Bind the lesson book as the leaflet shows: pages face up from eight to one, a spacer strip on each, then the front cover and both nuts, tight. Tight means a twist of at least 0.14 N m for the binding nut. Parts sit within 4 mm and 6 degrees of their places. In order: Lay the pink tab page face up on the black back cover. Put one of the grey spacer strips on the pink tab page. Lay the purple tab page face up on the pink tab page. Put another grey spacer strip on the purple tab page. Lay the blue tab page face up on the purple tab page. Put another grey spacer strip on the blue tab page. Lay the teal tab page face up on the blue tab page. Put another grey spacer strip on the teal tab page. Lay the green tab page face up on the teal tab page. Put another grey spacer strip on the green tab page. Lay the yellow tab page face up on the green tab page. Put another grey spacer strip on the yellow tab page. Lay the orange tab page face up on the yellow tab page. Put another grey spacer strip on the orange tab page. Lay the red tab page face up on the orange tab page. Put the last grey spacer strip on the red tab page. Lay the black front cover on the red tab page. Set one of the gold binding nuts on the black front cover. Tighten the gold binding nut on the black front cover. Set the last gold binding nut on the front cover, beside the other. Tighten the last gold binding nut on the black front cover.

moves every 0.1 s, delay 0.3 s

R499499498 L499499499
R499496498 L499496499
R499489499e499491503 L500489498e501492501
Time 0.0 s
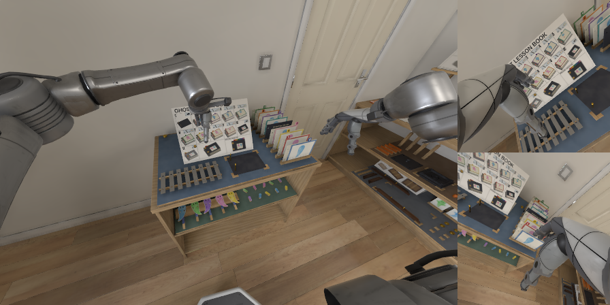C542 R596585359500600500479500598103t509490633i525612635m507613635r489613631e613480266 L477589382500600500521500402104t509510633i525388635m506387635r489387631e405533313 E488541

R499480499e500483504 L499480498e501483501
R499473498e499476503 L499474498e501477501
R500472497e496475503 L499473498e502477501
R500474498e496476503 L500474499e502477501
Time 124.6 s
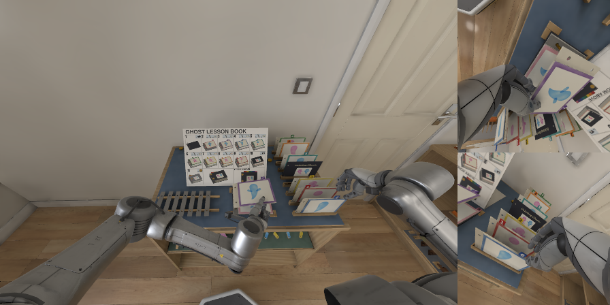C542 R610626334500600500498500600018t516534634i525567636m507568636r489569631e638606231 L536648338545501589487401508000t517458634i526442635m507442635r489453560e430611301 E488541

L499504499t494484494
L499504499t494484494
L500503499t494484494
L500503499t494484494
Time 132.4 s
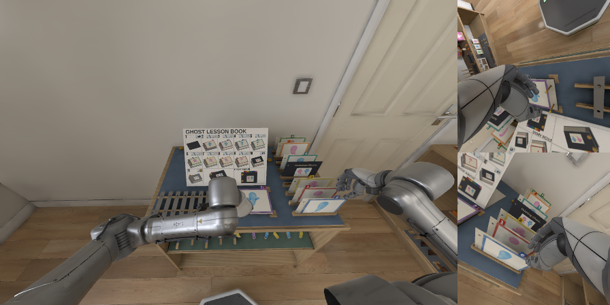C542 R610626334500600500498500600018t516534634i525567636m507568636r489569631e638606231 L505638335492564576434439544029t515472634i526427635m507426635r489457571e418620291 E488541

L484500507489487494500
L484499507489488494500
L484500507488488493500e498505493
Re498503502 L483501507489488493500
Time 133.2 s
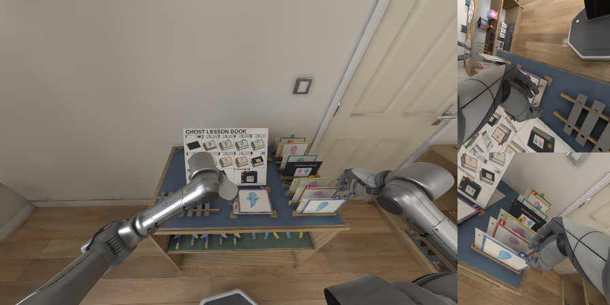C542 R610626334500600499498500600018t516534634i525567636m507568636r489569631e638606231 L492640340484587546412466533029t515472634i526427635m507426635r489457571e415623286 E488541

L483502507489488493500
L483502507489488493500
L484502507489489493500
L485503506490490493500
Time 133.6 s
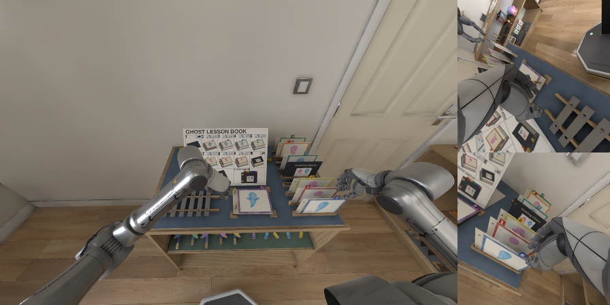C542 R610626334500600500498500600018t516534634i525567636m507568636r489569631e637607231 L486641342486595528404480521029t515472634i526427635m507426635r489457571e413625284 E488541

L485503505491490493500
L486507505492491494500
L488511504493493495500e501506493
L492517502496495497500
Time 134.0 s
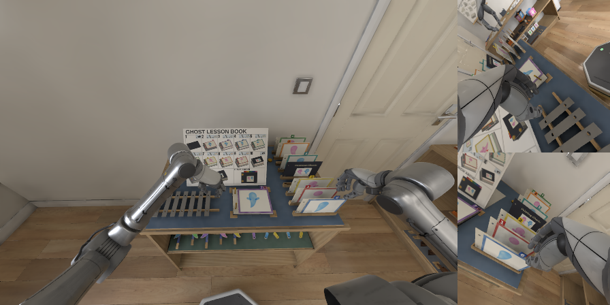C542 R610626334500600500498500600018t516534634i525567636m507568636r489569631e638607231 L480643344493599511401492508029t515472634i526427635m507426635r489457571e412626282 E488541

L496521500498497498500
L498521499
L499517499
L499513499
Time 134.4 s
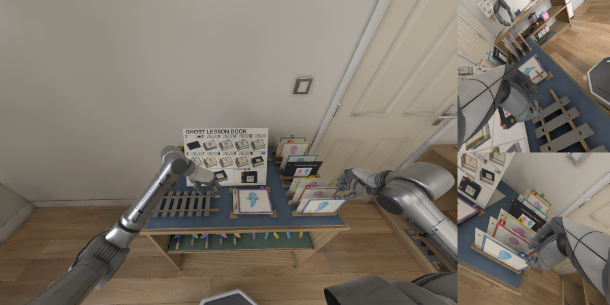C542 R610626334500600500498500600018t516534634i525567636m507568636r489569631e638607231 L476647346500600501400500498029t515472634i526427635m507426635r489457571e411628278 E488541

L499509499
L499504499
hold
hold
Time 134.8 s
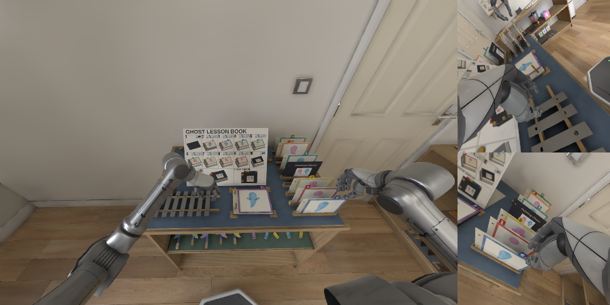C542 R610626334500600500498500600018t516534634i525567636m507568636r489569631e638607231 L475655346501600500400501497029t515472634i526427635m507426635r489457571e412630276 E488541

L500503499
L500506499
L500509499
L499509499
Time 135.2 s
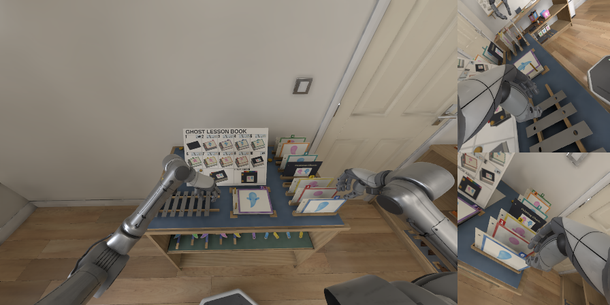C542 R610626334500600500498500600018t516534634i525567636m507568636r489569631e638607231 L475656346500600500400500497029t515472634i526427635m507426635r489457571e412630275 E488541

L499509499
L499508499
L500508499
L500507499
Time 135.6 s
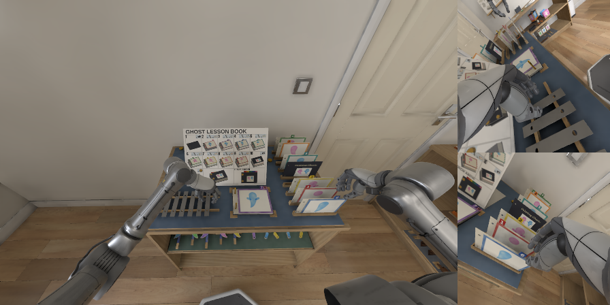C542 R610626334500600500498500600018t516534634i525567636m507568636r489569631e638607231 L475660346500600500400500497029t515472634i526427635m507426635r489457571e412631274 E488541

L501505499
L501503499500500500500
L501502499
L501501499
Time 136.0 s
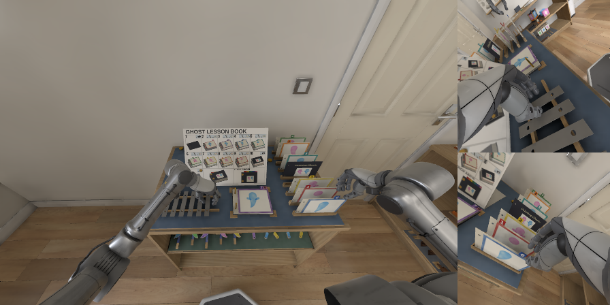C542 R610626334500600500498500600018t516534634i525567636m507568636r489569631e638607231 L475664346500600500400500497029t515472634i526427635m507426635r489457571e412632273 E488541

hold
hold
hold
Lt500497500i500503500m500503500
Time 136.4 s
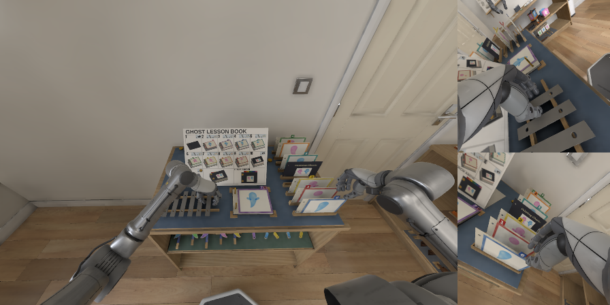C542 R610626334500600500498500600018t516534634i525567636m507568636r489569631e638607231 L476665346500600500400500497029t515472634i526427635m507426635r489457571e413632273 E488541

Lt501495500i500505500m500504500
Li500505500m500504500
Lt501496500i500505500m500504500
Lt500497500i500505500m500504500
Lt500501500i500501500m500505500
Lt500497499i500502499m500501499
